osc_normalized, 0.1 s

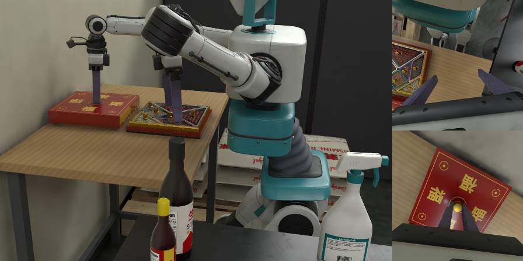R 626 -124 67, 3 2 -100, 34 -94 0, 25. L 285 147 143, -8 -4 -100, -39 92 0, 128. Base. Camera 3 1379 562, 16 -92 -36, -98 -18 3

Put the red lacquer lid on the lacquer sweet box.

[0.001, 0.001, 0.018, 0.000, 0.000, 0.000, 1.00, 0.000, 0.000, 0.000, 0.000, 0.000, 0.000, -1.00, 0.000, 0.000, 0.000]
